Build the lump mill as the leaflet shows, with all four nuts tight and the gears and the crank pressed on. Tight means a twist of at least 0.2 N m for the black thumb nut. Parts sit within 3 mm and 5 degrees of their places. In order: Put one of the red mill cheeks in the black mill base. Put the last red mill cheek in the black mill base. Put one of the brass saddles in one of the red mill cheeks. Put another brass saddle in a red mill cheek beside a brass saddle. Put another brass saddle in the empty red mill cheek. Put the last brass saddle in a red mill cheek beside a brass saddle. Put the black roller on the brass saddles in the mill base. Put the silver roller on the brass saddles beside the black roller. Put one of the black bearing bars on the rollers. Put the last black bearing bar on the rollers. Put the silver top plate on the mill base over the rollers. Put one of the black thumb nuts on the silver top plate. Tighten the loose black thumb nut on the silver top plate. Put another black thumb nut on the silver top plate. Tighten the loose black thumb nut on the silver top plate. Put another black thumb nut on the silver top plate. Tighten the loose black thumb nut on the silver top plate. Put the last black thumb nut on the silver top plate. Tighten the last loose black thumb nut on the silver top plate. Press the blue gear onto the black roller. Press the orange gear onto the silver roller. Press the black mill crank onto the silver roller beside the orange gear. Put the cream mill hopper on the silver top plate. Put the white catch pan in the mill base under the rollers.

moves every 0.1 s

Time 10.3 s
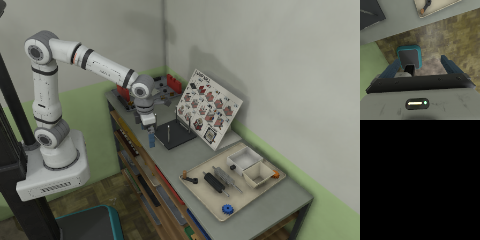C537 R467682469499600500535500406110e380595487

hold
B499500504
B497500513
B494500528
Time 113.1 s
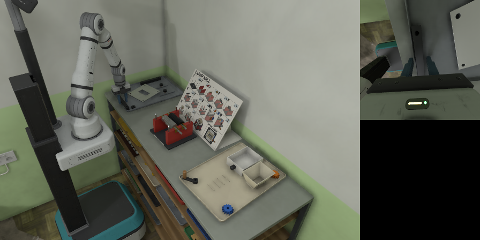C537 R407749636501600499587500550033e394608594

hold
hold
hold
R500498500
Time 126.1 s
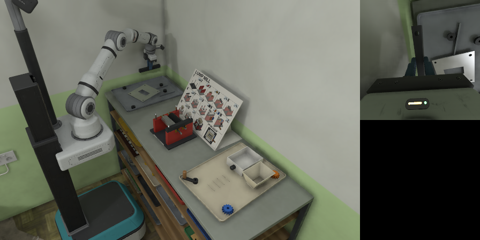C537 R447724710488597519550523416020e414639618

R502476490
R506468474
R511470457499500500500
R515477444498500499500
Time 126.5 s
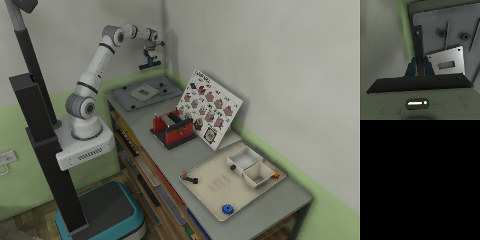C537 R450713700488597519550523416020e414628610

R516486438497499499500
R516494435497499498500
R516497434496499498500
R516499434496499498500
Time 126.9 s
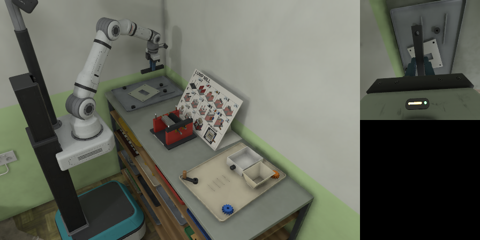C537 R456709674490598516551518416020e413614594

R517500435496499498500
R518500434496498498500
R518499434496498498500
R517499434495499498500
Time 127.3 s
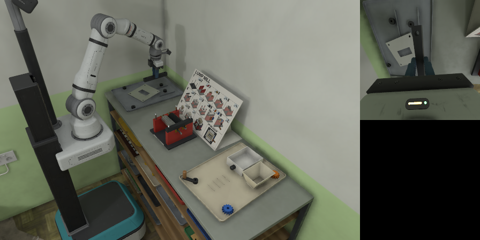C537 R463709646493599511554513417020e411606579

R517500434495499498500
R518500434496499498500
R518500434496499498500
R518500434496499498500
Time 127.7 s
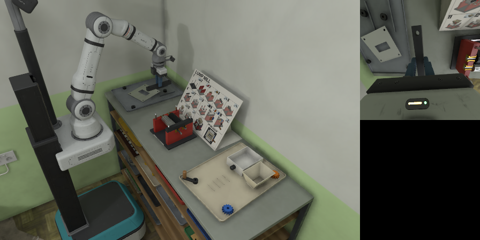C537 R470709619495600506555507417020e409601567

R518500435496499498500
R518501435496499498500
R517502435496499498500
R515503439497499498500
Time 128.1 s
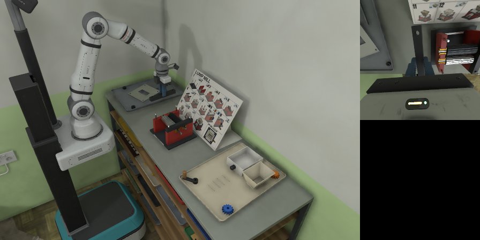C537 R477709592497600501556502417020e408598557

R513504446498499499500
R511507459
R508509473
R504506486
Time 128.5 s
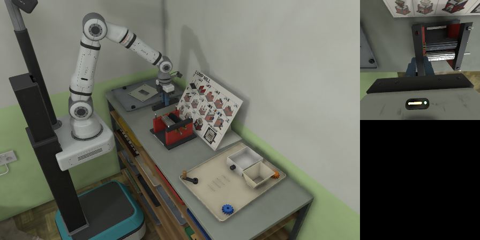C537 R481712574498600500557501418020e409598552

hold
hold
hold
R501504500
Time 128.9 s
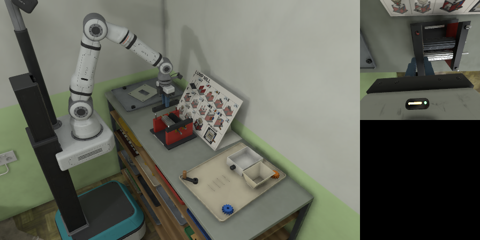C537 R481712573498600499557500418020e410598552

R501508500
R500509500
R500508500
R500510500
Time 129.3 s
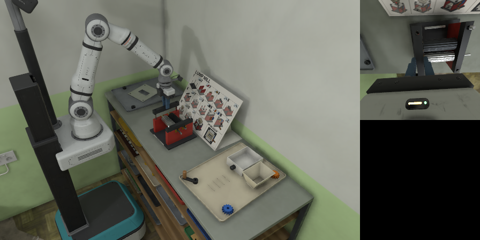C537 R481716573498600499557501418019e412599552

R500514500
R500517500
R499519499
R499520499500500499500
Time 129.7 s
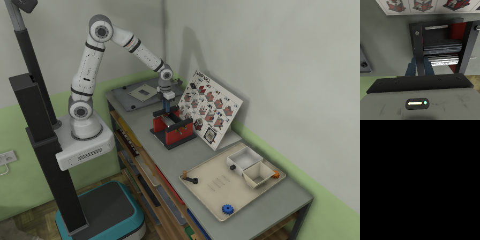C537 R481722573499600500557500418019e416601553

R499514500
R499508500
R500504500
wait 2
R500504500499500501540
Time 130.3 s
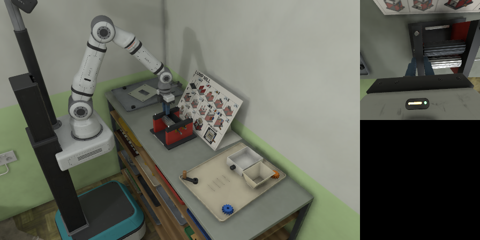C537 R481725573500600500557500418019e417601554

R500504500499500501540
R500504500499500501540
R500504500499500501540
R500501500500500501540
